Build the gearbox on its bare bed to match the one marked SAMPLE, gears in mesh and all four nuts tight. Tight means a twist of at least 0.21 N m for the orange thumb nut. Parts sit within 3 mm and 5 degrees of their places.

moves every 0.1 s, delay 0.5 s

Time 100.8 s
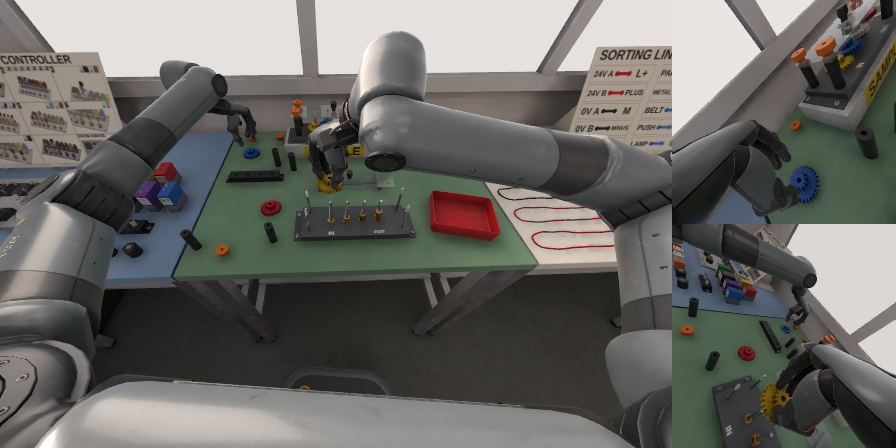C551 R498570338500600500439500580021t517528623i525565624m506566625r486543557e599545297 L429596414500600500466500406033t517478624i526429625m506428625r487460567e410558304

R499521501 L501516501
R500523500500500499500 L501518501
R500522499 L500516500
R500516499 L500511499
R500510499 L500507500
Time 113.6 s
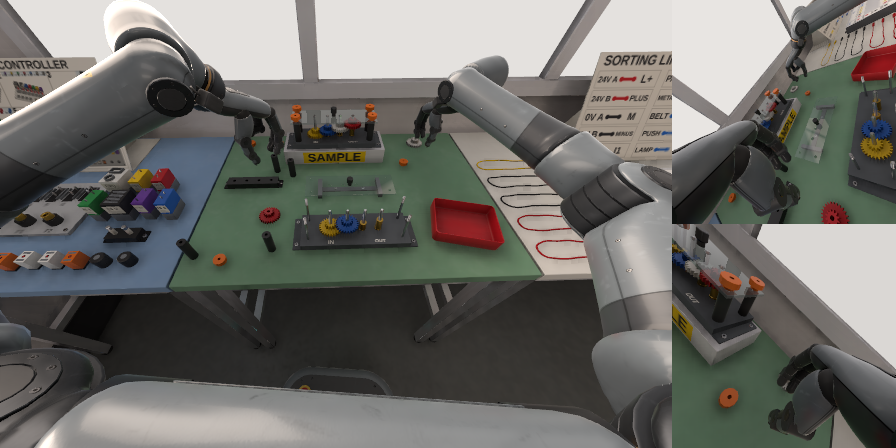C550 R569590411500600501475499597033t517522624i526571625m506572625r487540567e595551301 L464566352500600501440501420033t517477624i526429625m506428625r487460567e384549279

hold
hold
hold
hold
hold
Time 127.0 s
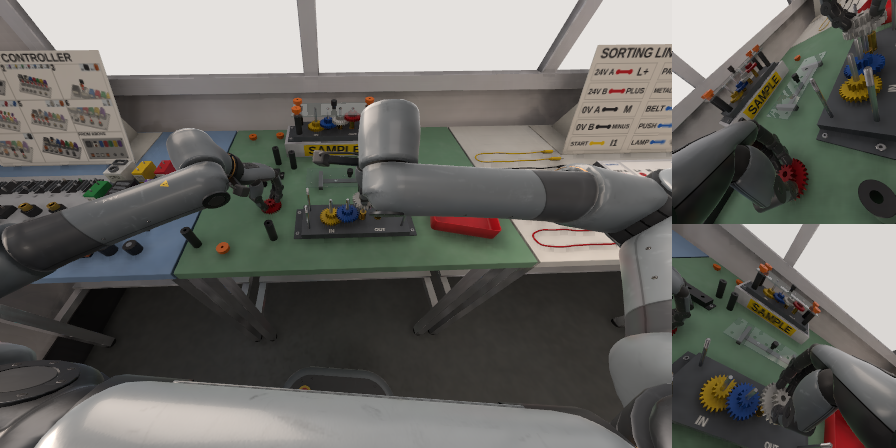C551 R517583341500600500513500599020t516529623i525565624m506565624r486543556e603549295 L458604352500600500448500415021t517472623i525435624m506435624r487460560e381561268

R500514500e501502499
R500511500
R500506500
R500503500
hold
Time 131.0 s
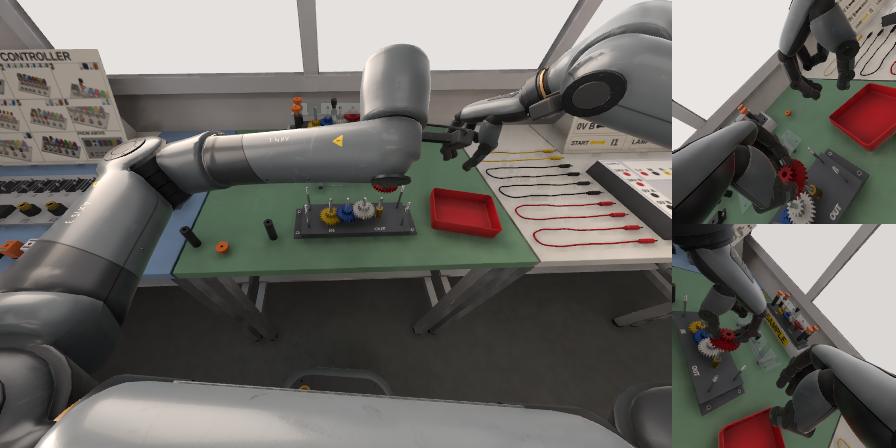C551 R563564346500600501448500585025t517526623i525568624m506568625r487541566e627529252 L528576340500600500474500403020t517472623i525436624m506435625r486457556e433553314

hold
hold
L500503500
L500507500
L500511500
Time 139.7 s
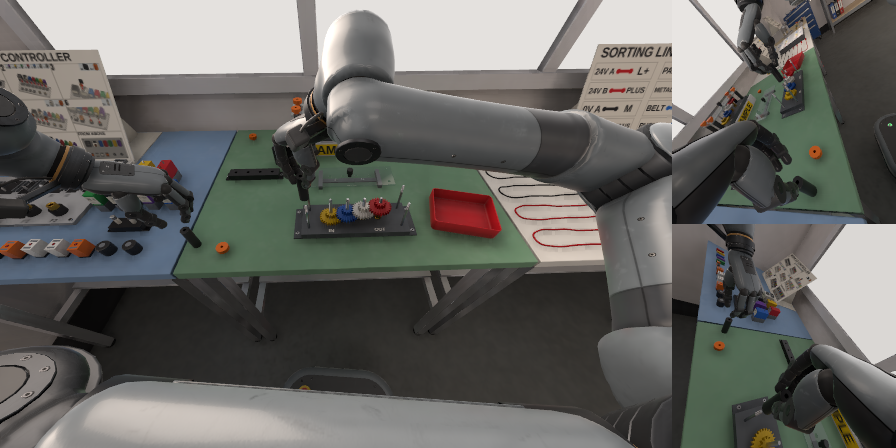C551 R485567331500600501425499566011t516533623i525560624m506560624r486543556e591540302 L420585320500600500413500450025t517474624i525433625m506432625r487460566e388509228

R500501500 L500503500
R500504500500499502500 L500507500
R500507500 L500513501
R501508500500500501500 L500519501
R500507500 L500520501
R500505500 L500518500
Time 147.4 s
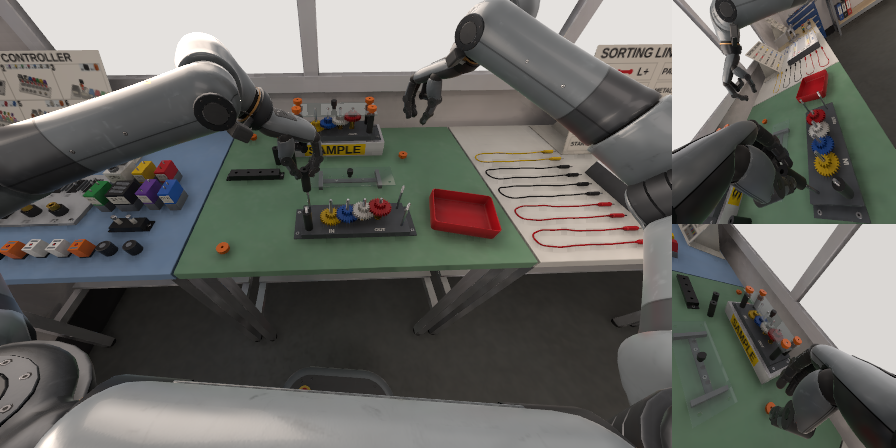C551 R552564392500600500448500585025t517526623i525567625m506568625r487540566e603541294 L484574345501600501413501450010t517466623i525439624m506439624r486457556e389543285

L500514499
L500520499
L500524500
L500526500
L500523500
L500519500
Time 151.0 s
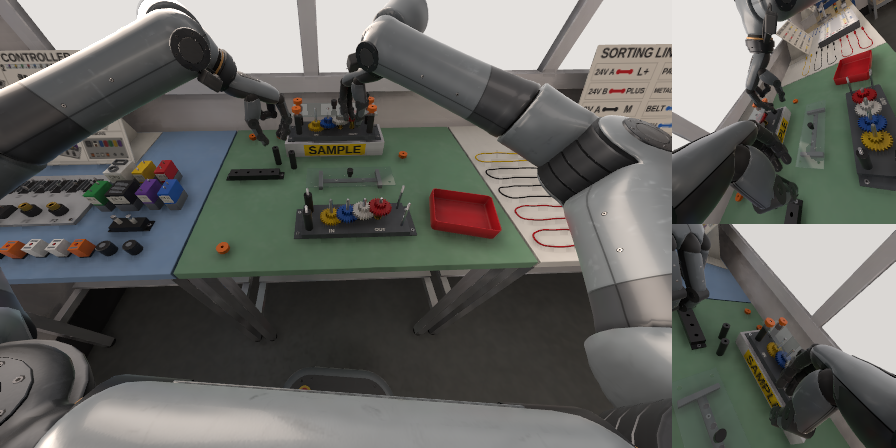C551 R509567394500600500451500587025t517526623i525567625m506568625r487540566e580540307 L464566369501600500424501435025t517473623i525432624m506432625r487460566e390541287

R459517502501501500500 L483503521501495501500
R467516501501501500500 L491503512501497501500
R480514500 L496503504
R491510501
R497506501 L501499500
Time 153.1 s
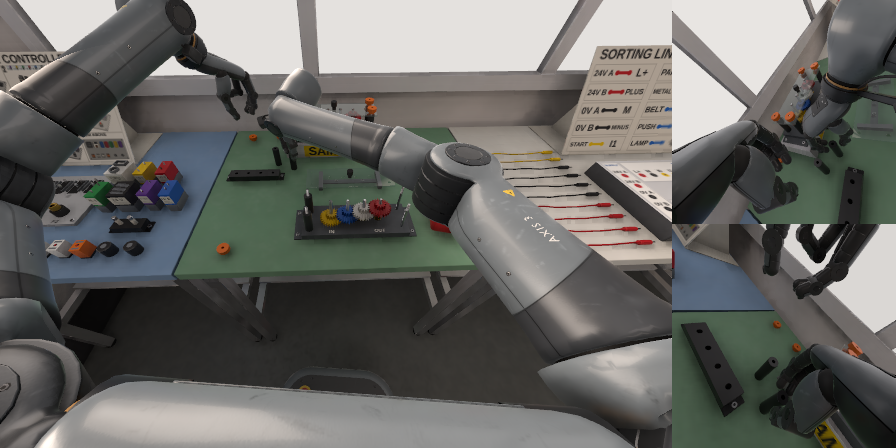C551 R467594396500600500456500590025t517526623i525567625m506568625r487540566e542550309 L441567396499600500440500420025t517473623i525432624m506432625r487460566e399542296

Rm500495500
Rt500503500i500495500m500495500
Rt500503500m500496500
Rt500500501
Rt500504499i500498499m500499499
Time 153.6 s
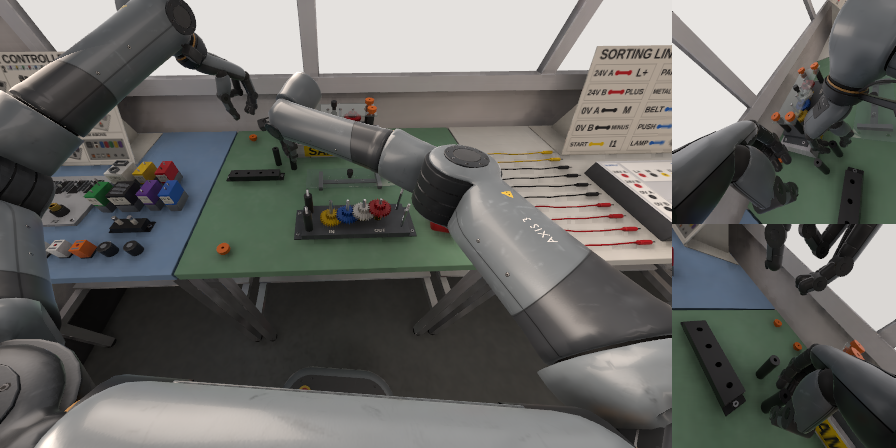C551 R467595396500600500456500590021t517528623i525565625m506565625r487540566e542550309 L441567396500600500440500420025t517473623i525432624m506432625r487460566e399542296

Rt501511497i500496498m500496498r500500497
Rt502516495i500494498m500495497
Rr500500497
R500500500i499492498m500493497r500500497
Rt500510497i499492498r500500497
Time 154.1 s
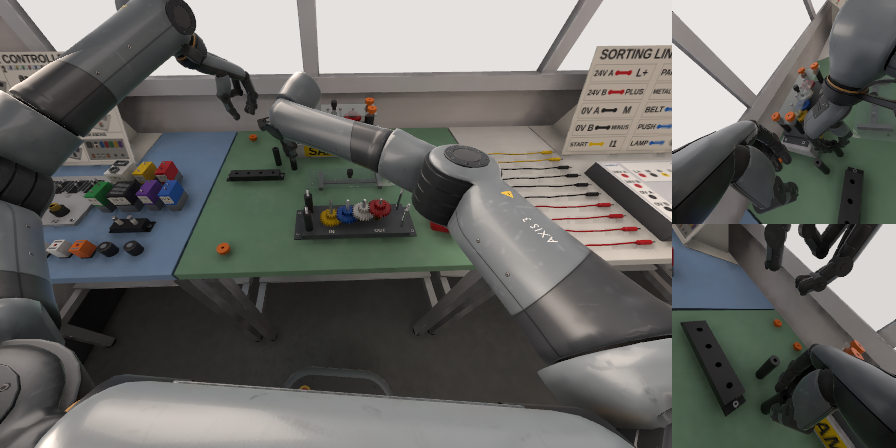C551 R467595396500600500456500590015t517529624i525561625m506560625r487540566e542550309 L441567396500600500440500420025t517473623i525432624m506432625r487460566e399542296

Rt500508498i499494498m500495498
Rr500500497
hold
R501496499r500501497
R502489499
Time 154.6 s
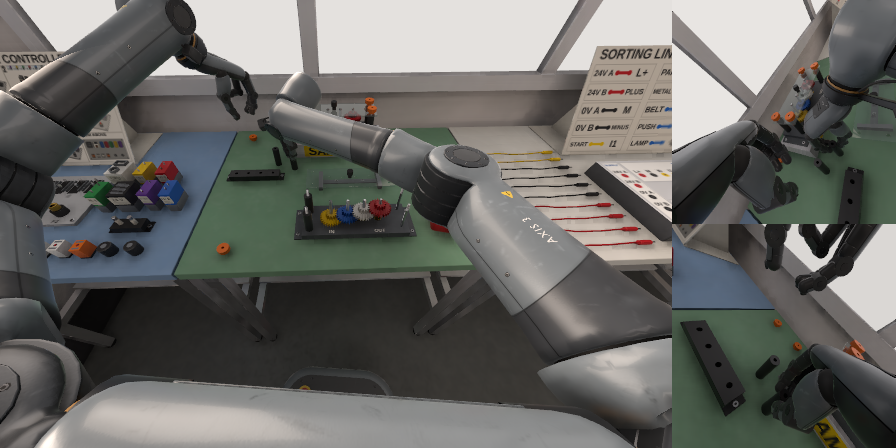C551 R467595396500600500456500590011t518533623i525561625m506560624r487540562e542550309 L441567396500600500440500420025t517473623i525432624m506432625r487460566e399542296

R509481495
R520474487m500496499r500501499e536488506
R530472480t500510497e549488505
R537474476t500512496i500494498m500495498r500501499e554491500
R541477473t501513496i499493498m500494498e555492495
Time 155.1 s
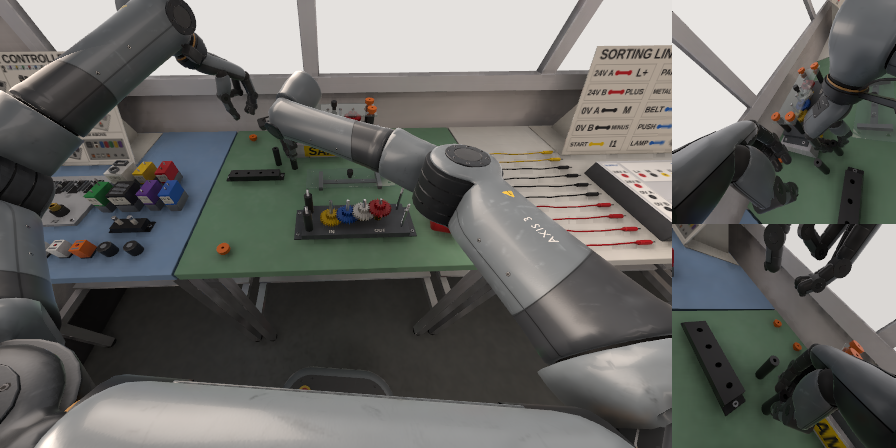C551 R468594396500600500456500590011t517532623i525560624m506559624r487541558e542550309 L441567396500600500440500420025t517473623i525432624m506432625r487460566e399542296

R542480472t501514496m500493497r500501500
R543482472t501513496
R543485471i499492497
R543486471
R544487471
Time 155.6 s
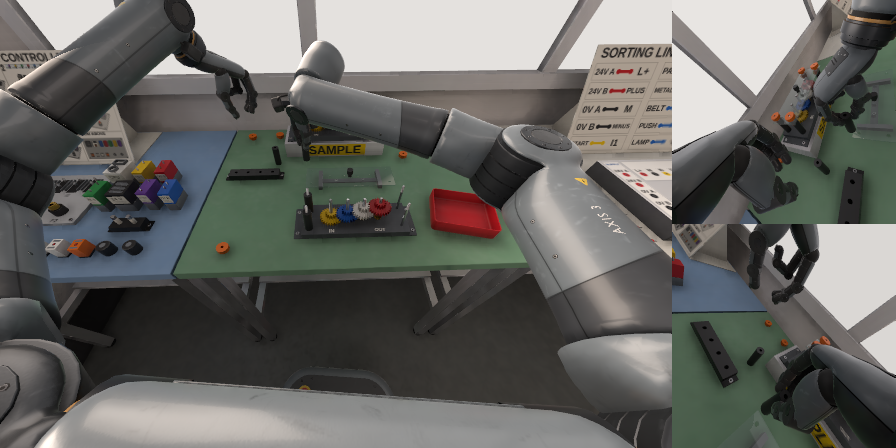C551 R481580387500600501456499590011t517533623i525560624m506560624r486542556e562544311 L441566396500600500440500420025t517473623i525432624m506432625r487460566e399542296

R544488471e541493474
R544489470e540491470
R544491470e540492465
R545493470
R543496472
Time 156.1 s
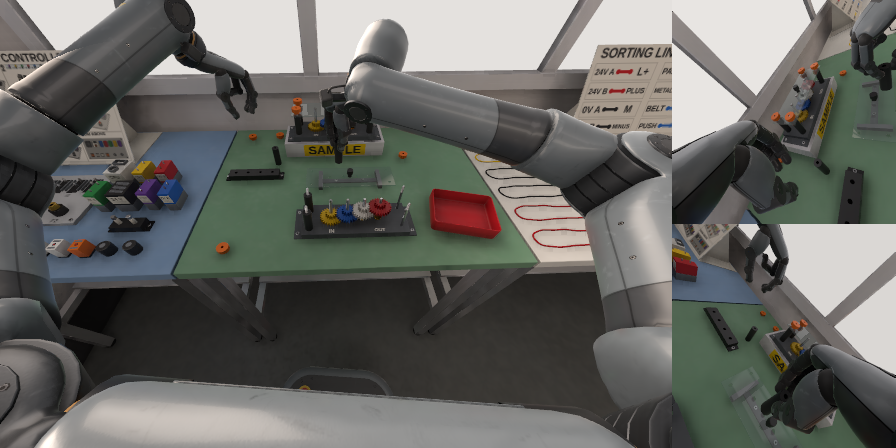C551 R507571370500600502456499590010t517533623i525560624m506559624r486543557e594542301 L441566396500600500440500420025t517473623i525432624m506432625r487460566e399542296

R537499475
R528503481
R518506489
R509506495
R503503498499500500500
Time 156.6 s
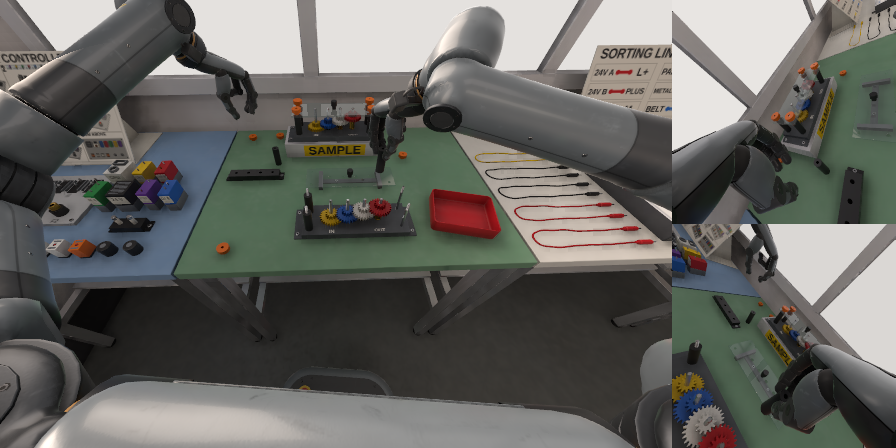C551 R531567354500600501456499590010t517533623i525560624m506559624r486543557e615539281 L441566396500600500440500420025t517473623i525432624m506432625r487460566e399542296

hold
hold
R500502500
R501504500501500500500
R501507499
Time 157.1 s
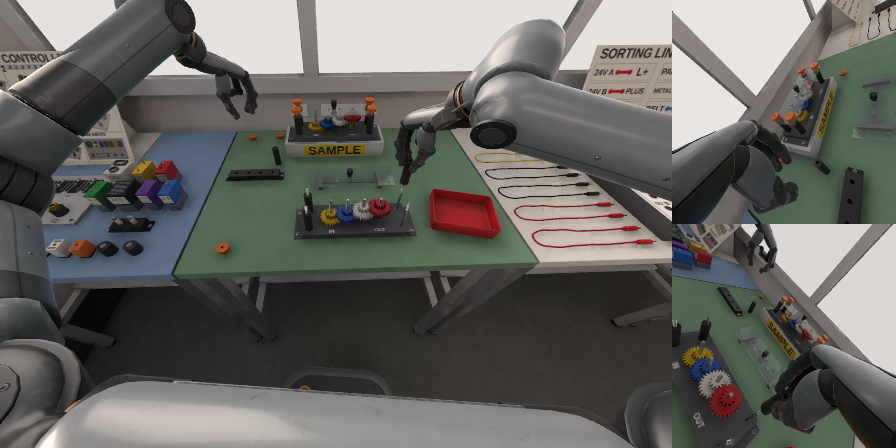C551 R540569348500600501456500590010t517533623i525560624m506559624r486543557e621537271 L441566396500600500440500420025t517473623i525432624m506432625r487460566e399542296

R501508499501500500500
R500507500
R500505500
hold
hold
hold
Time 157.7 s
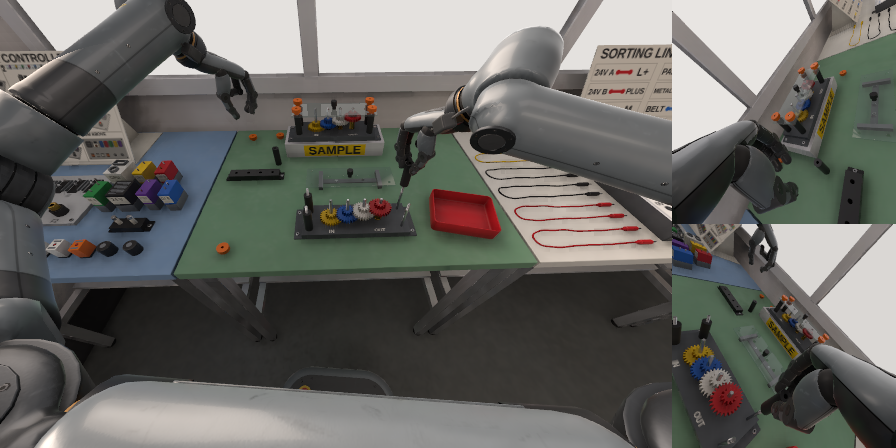C551 R540570348500600501456499590010t517533623i525560624m506559624r486543557e622538270 L441566396499600500440500420025t517473623i525432624m506432625r487460566e399542296

R500503500 L505503501500499500500
R500507500 L511508503500498500500
R500514500 L518520505500496500500
R500520500 L523530506500495500500
R500525500 L523535506500495500500
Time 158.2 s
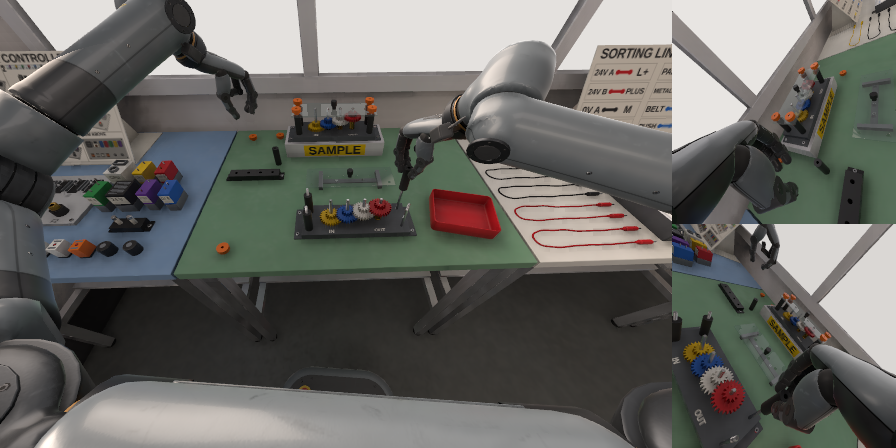C551 R540573348500600502456499590010t517533623i525560624m506559624r486543557e622538270 L441566396499600500440500420025t517473623i525432624m506432625r487460566e399542296

R500526500 L520532505501496500500
R500523500 L513523504501497500500
R500519499 L506514502
R500513499 L502507500
R500507499t501510497i500495498m500495498e502499498
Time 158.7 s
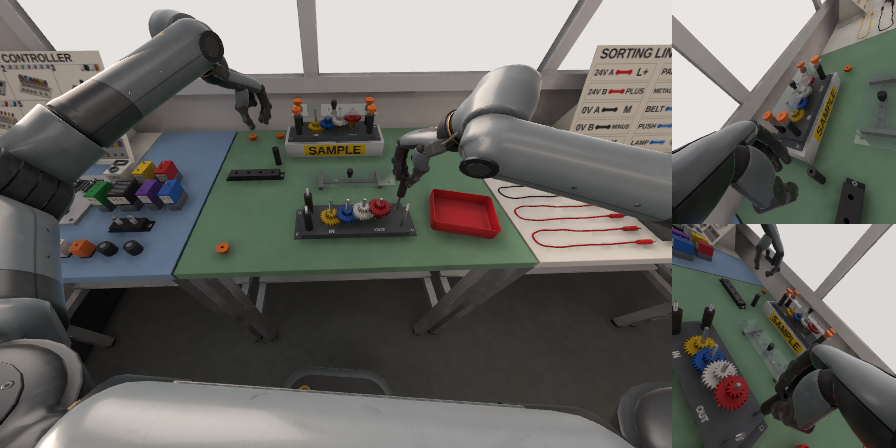C551 R540580348500600502456499590010t517533623i525560624m506559624r486543557e623541270 L449576398500600499445499417025t517473623i525432624m506432625r487460566e401545298

R500503500t500503499i500498499m500498499
Rt500499500i500501500m500501500
Rt500499500i500501500
Rt500499500i500502500m500502500
Rt500498500i500502500m500503500
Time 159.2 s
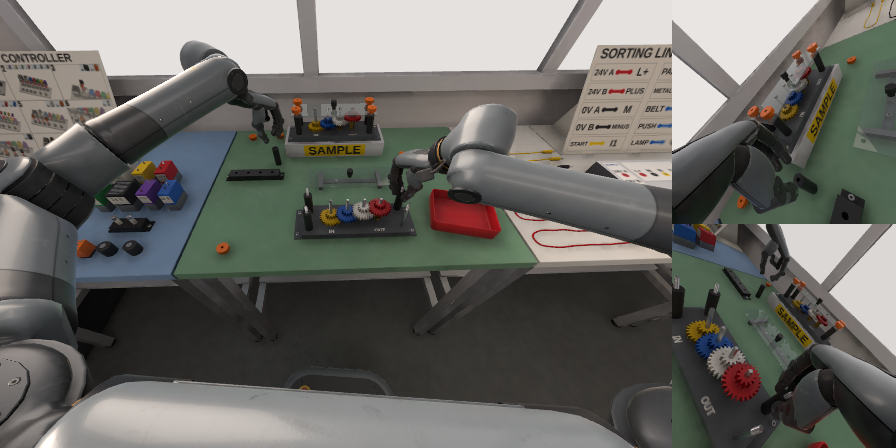C551 R540590348500600502456499590010t517533623i525560624m506559624r486543557e623545270 L454586400500600500448500415025t517473623i525432624m506432625r487460566e403550300

Rt500495500i501505500m500507500r500499502
Rt500495500i500505500r500499505
Rt500497500m500504500r500499505
Rr500499505
Rr500499505
Rr500499504
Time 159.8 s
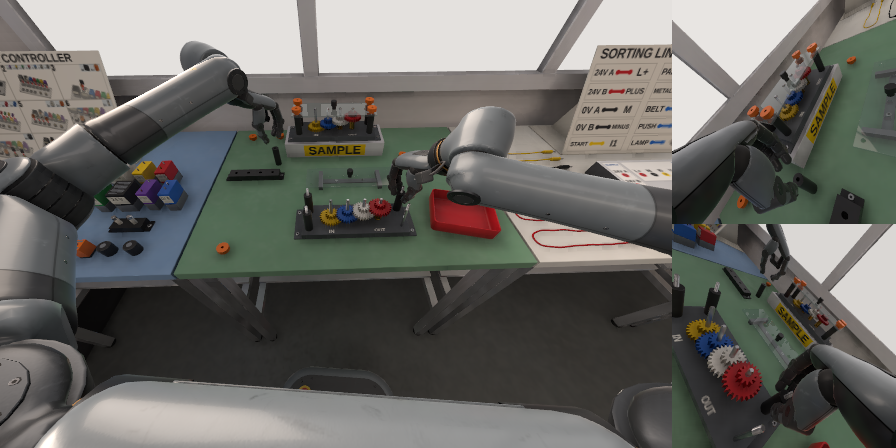C551 R540591348500600502456499590016t517530623i525563624m506562625r486543557e623545270 L454585400500600500448500415025t517473623i525432624m506432625r487460566e403550300

R500499500r500499503
R500494500
R501485501t500501500i500499500m500499500
R503473506t500503500m500498500
R505463513500499500500t500501500m500499500
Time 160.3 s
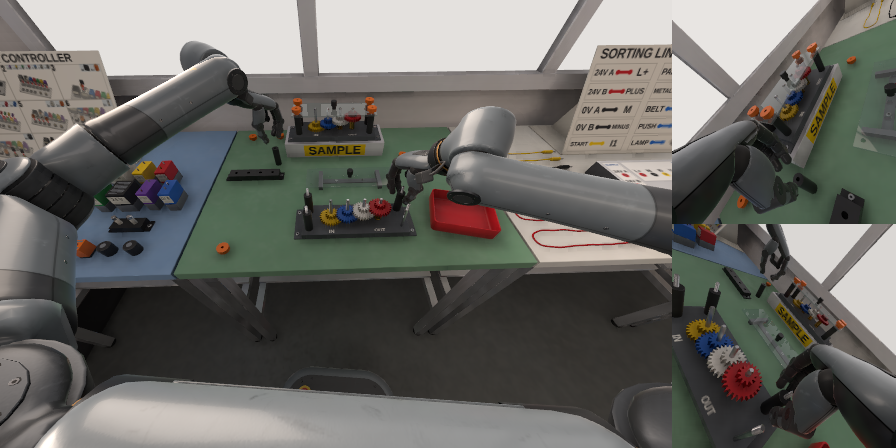C551 R540591348500600502456499590025t517526623i525567624m506568625r487541563e623545270 L454585400500600500448500415025t517473623i525432624m506432625r487460566e403550300

R508461522500498500500t500502500i500499500m500498500
R511463530499497500500t500499500m500501500
R515470537499496500500
R516477541499496500500m500501500
R516485539500496500500i500501500
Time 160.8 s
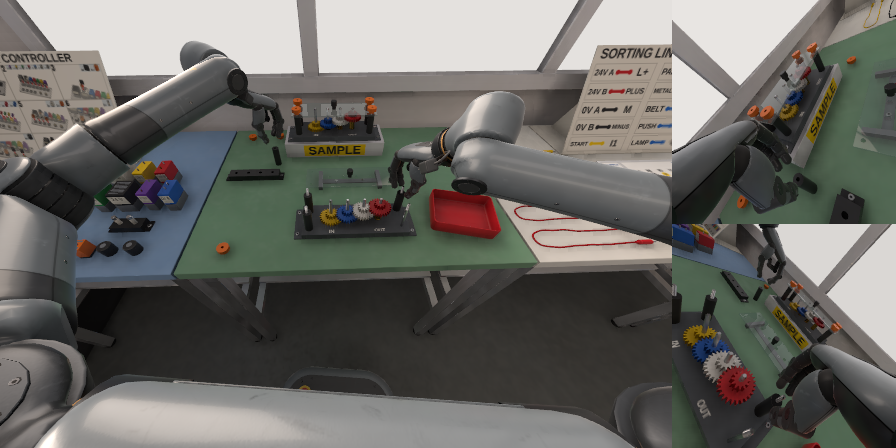C551 R541584350500600502456498590024t517527623i525567624m506567625r487540566e623542270 L454585400500600500448500415025t517473623i525432624m506432625r487460566e403550300

R514492534500497500500
R510498524500498500500
R505502514
R502502506
R501500501
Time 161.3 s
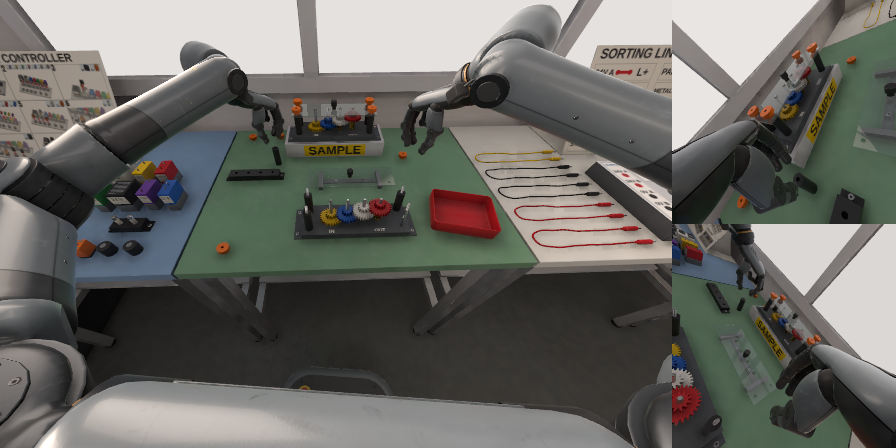C551 R548565369500600500450500587023t517527623i525566624m506567625r487540566e616539281 L454585400500600500448500415025t517473623i525432624m506432625r487460566e403550300

hold
hold
L501503501
L501507501
L501513501
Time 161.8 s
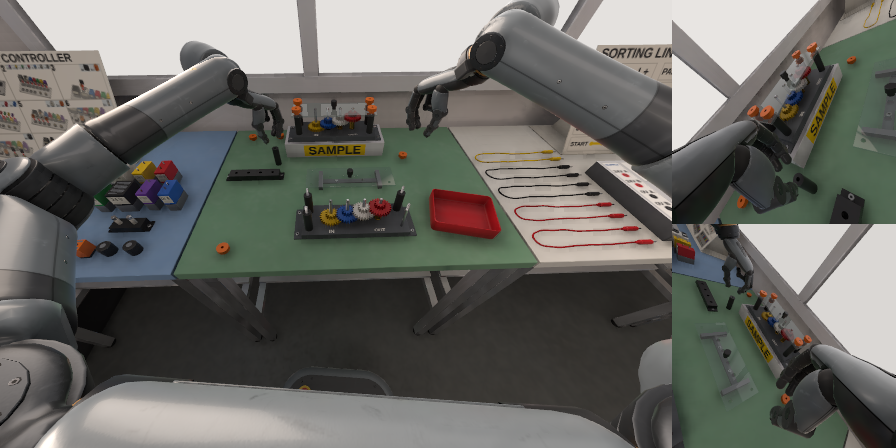C551 R552565378500600500448500585024t517527623i525567624m506567625r487540566e612540285 L454586400500600500448500415025t517473623i525432624m506432625r487460566e403550299

L502518501
L502520501500499500500e500506499
Re500496499 L500518500e499503499
L499512500500500500500
L500507500
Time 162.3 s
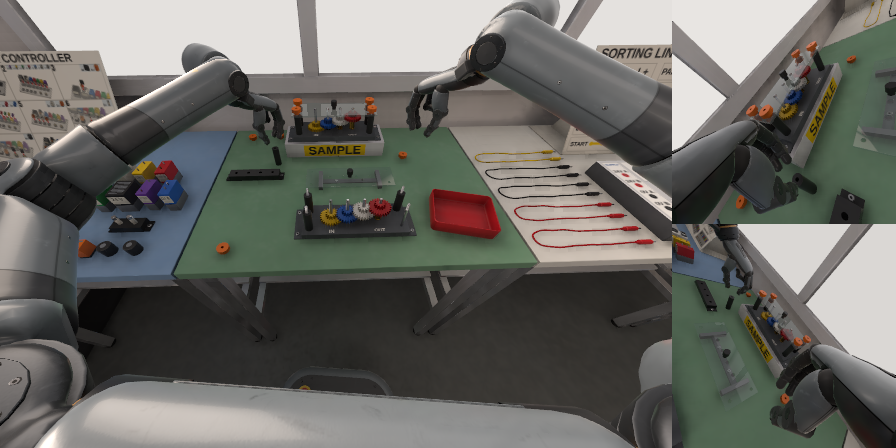C551 R552565378500600500448500585024t517527623i525567624m506567625r487540566e612540285 L454587400500600500448500415025t517473623i525432624m506432625r487460566e403551300

L500503500
hold
hold
L500500499t500498500i500501500m500503500
Lt500496500i499507500m500505500
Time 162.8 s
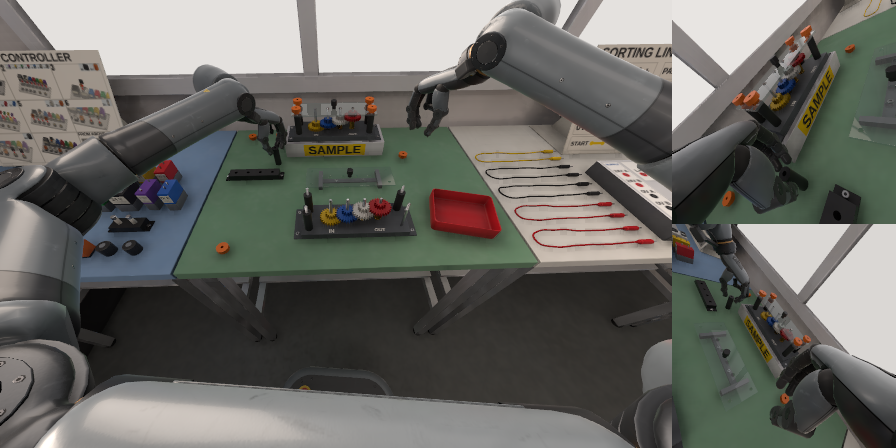C551 R552564378500600500448500585024t517527623i525567624m506567625r487540566e613539285 L455596400500600500448500414025t517473623i525432624m506432625r487460566e403553299

L500500500t500496500i499509500m500505500
Lt500496500i500504500m500505500
Lt500496500i500504500m500505500
Lt500499500
Lt501496499m500502499
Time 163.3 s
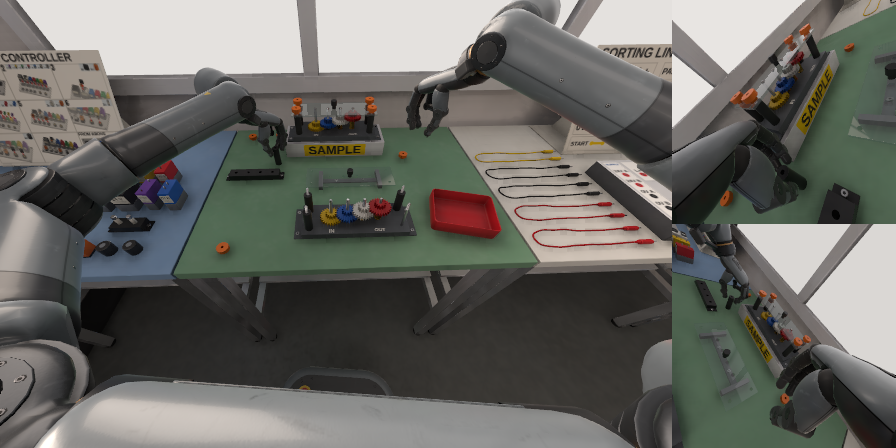C551 R552564378500600500448500585024t517527623i525567624m506567625r487540566e613539285 L455597400500600500448500415023t517473623i525433624m506434625r487460566e403554299

Lt501491497i500504498m500503497r500500497
Lt501487496i500505498m500505497
Lt501491497i500504498m500504498r500500497
Lt501491498i500505499m500505499r500500497
Lr500500497
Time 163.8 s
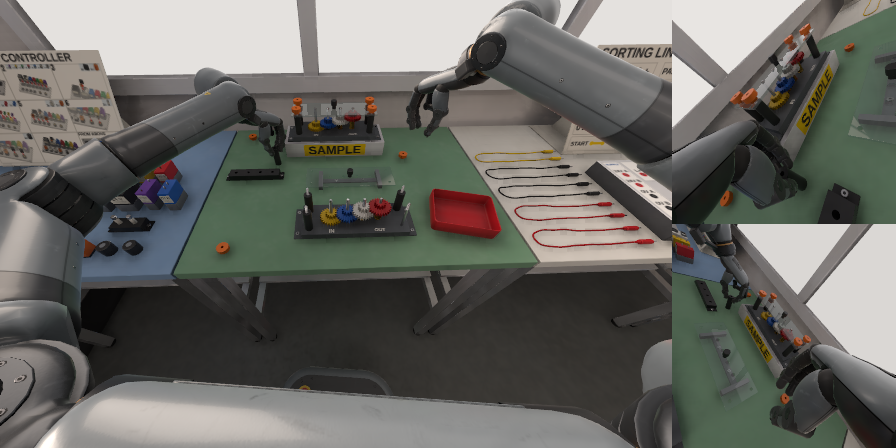C551 R552564378500600500448500585024t517527623i525567624m506567625r487540566e613539285 L455597400500600500448500415013t517470624i525440625m506439625r487460566e403554299

Lr500500497
L500499500
L501493499r500499497
L503484497
L511474491500501500500
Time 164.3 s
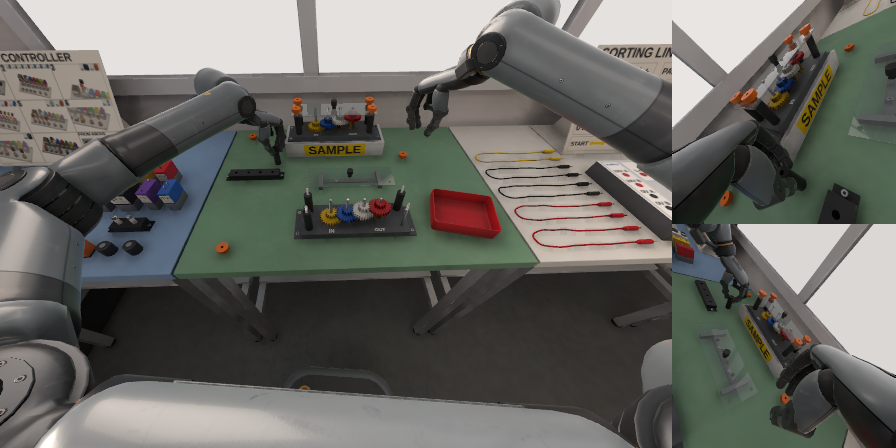C551 R552564378500600500448500585024t517527623i525567624m506567625r487540566e613539285 L455597400500600500448500415011t517467623i525440624m506439624r487460562e403554299

L521468484500502500500m500505498r500499498
L530469477500503500500
L535474472500504500500
L538478470499504500500t501489497i500506498m500506497r500499500
L540481469499504500500t501488496r500499500
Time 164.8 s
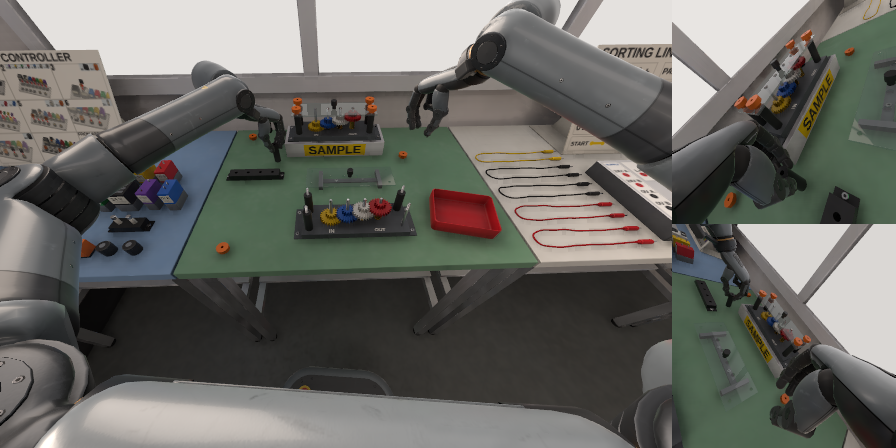C551 R552564378500600500448500585024t517527623i525567624m506567625r487540566e613539285 L456592399500600500448500415011t517467623i525441625m506439625r487459558e403553299

L541485468500504500500m500507497e503492504
L541487468500504500500t501487496i500507498
L541488468499504500500
L541489468499505500500t501487496
L541491468500505500500
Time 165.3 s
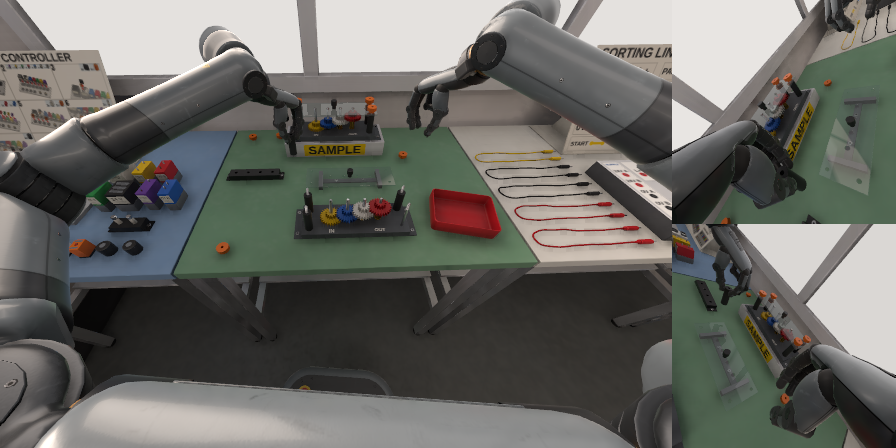C551 R552564378500600500448500585024t517527623i525567624m506567625r487540566e613539285 L474577386500600500443500418011t517467623i525441624m506440624r486457557e402548299

L542492467500504500500
L542493467499504500500
L542494467499504500500e522494512
L542495467500505500500e524495512
L542496468500505499500t501489497i500506498m500506498e524496511
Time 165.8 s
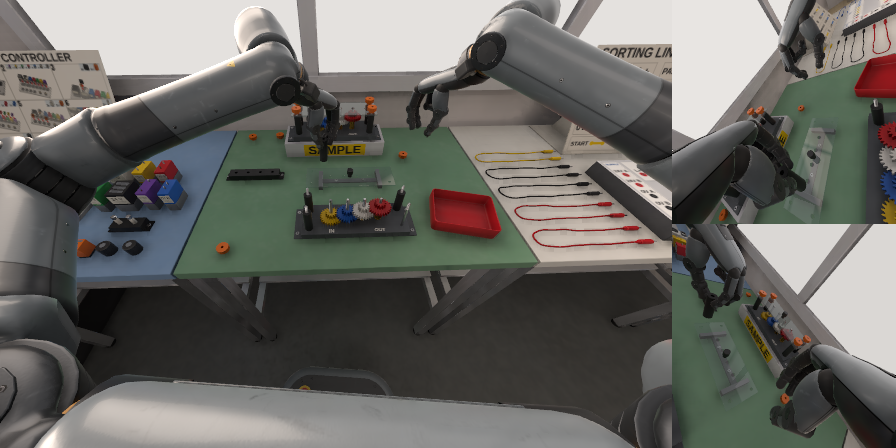C551 R552564378500600500448500585024t517527623i525567624m506567625r487540566e613539285 L499570366500600500436500423010t517467623i525441625m506440624r486457557e407545303

L542498467500504499500t501490497i500505498m500505498
R500500500 L541500468500504500500t500491497
L538502471500504500500
L532505475500503500500t500492498
L521507483500502500500t501491498i500504499
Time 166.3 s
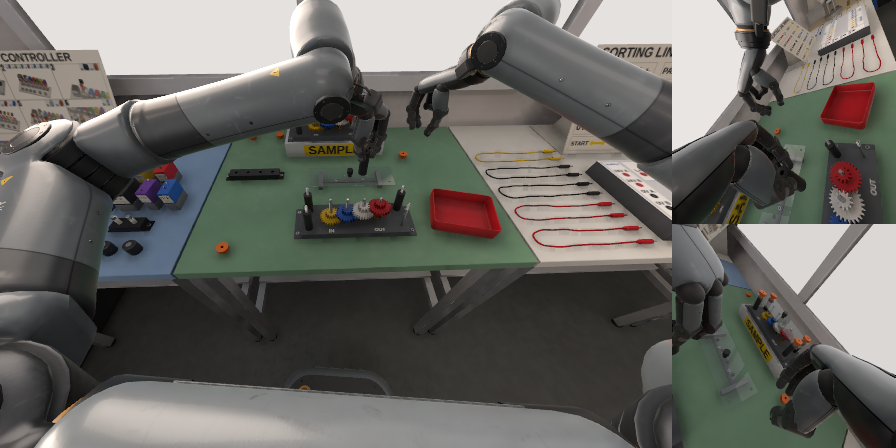C551 R552564378500600500448500585024t517527623i525567624m506567625r487540566e613539285 L520567350500600500430500428010t517467623i525441625m506440624r486457557e417543309

L511507491
L504504496500501499500
hold
hold
Lm500504498
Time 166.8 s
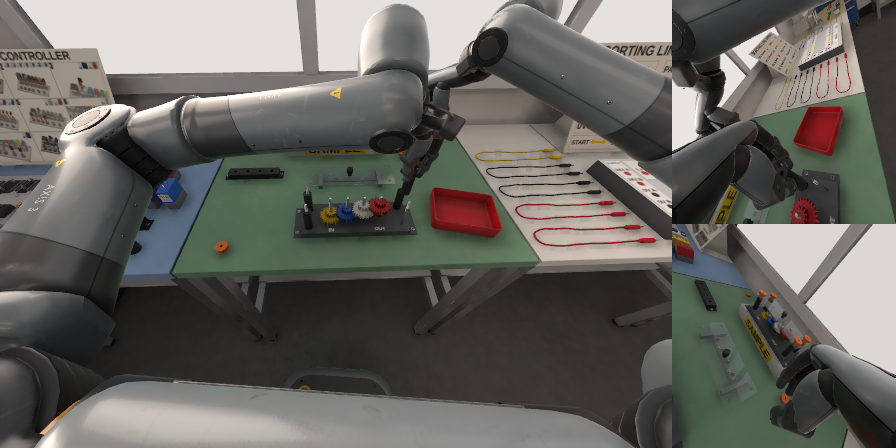C551 R552563378500600500448500585024t517527623i525567624m506567625r487540566e612539285 L540567335499600500426499433011t516468623i525441624m506440625r486457557e432541314

L500500500
L500502500
L500504500500500499500
L500507500
L500508500
L500507500
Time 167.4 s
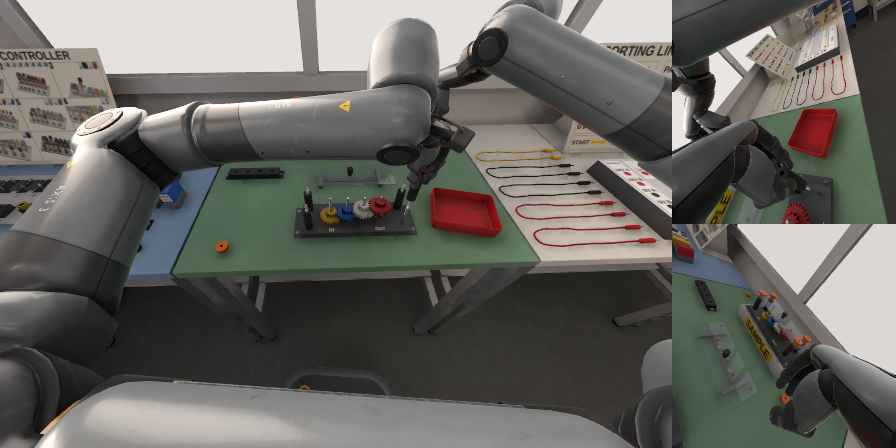C551 R552563378500600500448500585024t517527623i525567624m506567625r487540566e612539285 L542569333500600500425500434011t516468623i525441624m506439625r486457557e434542315

L500504500
hold
hold
L500500500
hold
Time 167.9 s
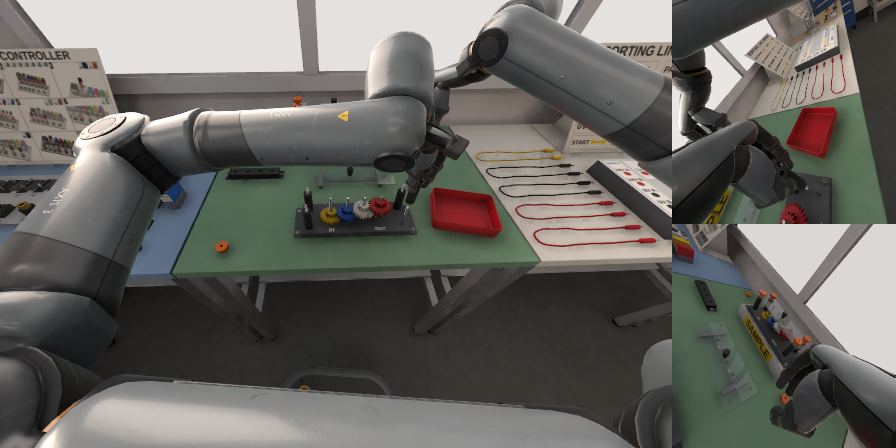C551 R552563378500600500448500585024t517527623i525567624m506567625r487540566e612539285 L542572333501600500425500434011t516467623i525441625m506439624r486457557e434543314

Re501495499 L500501500e500496500
L500503500
L500507499
L500515499
L500519500
L500524500
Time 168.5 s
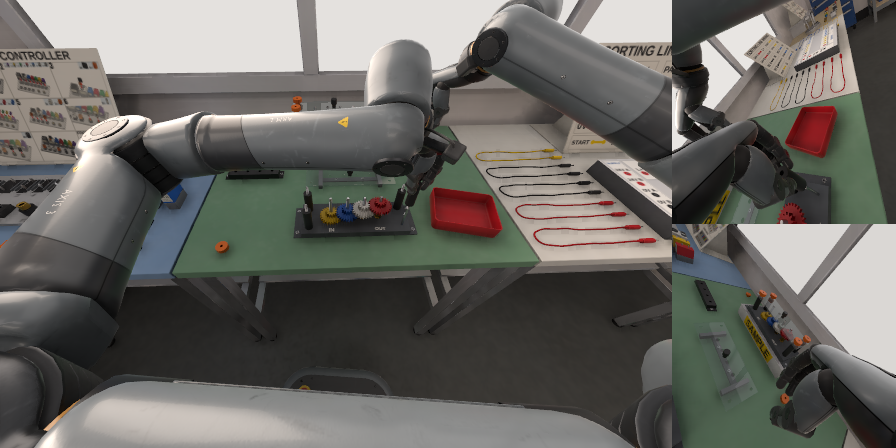C551 R552564378500600500448500585024t517527623i525567624m506567625r487540566e613539285 L542574333501600500425500434011t516467623i525441625m506439624r486457557e433544314

L500526500
L500523500
L500519500
L499513500
L500508500t502493498i500503499m500503499
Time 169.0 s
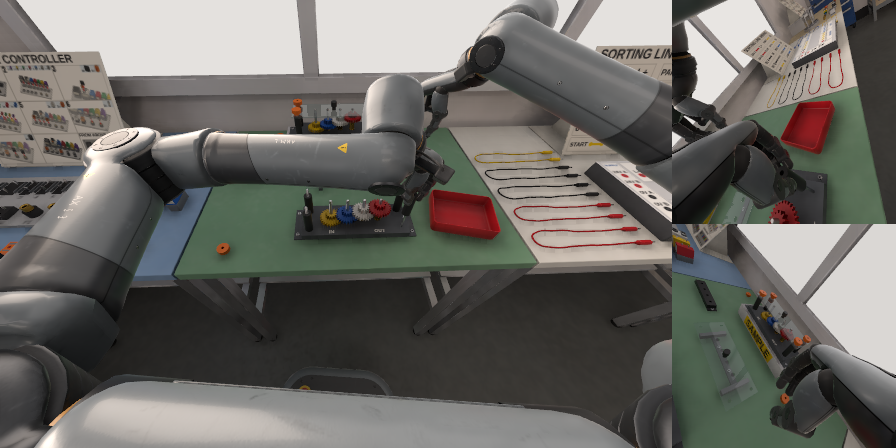C551 R552565378500600500448500585024t517527623i525567624m506567625r487540566e613539285 L542582333501600500425500434011t516467623i525441625m506439624r486457557e433548314

L500503500t501498500i500501500m500501500
L500501500t500501500i500499500m500499500
Lt499501500i500499500m500499500
Lt500502500i500498500m500498500
Lt500502500i500497500m500497500
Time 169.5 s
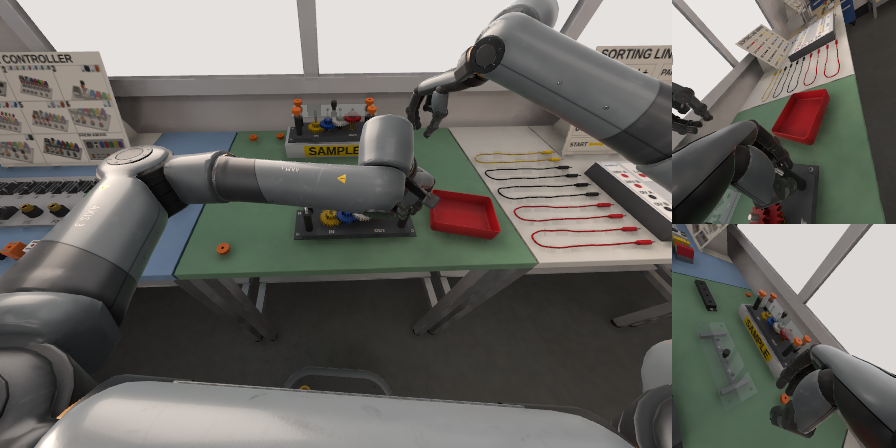C551 R552565378500600500448500585024t517527623i525567624m506567625r487540566e613539285 L542592333501600500425501434011t516468623i525441625m506439624r486457557e432554314

Lt500505500i501493500m500494500r500501502
Lt500504500m500496500r500501505
Lr500501505
Lr500501505
Lr500501505
Lr500501504
L500499500r500501503
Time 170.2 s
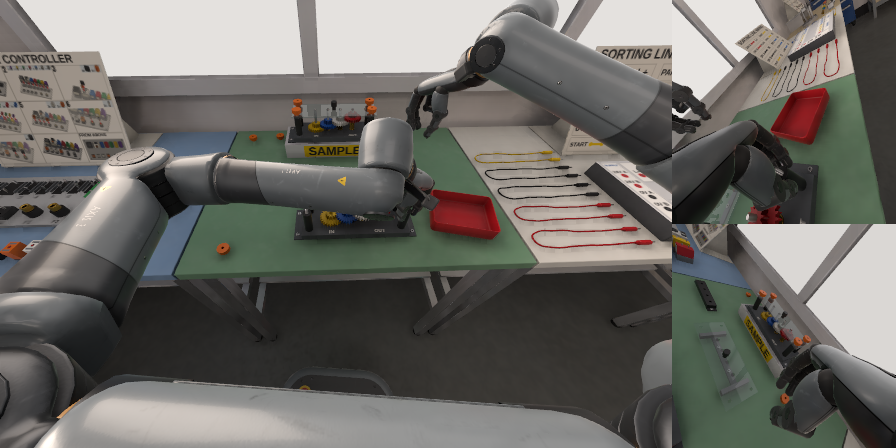C551 R552565378500600500448500585024t517527623i525567624m506567625r487540566e613539285 L542593333501600500425501434019t516471624i525437625m506435625r486457557e432555314

L500493500
R499499500 L499485500
R497496500500501500500 L496472500
R492494500500503500500 L491463501500502500500t501502500i500498500m500497500e493478500
R482497501500507499500 L478463502499504500500t501504500i500496500m500496500e481481496
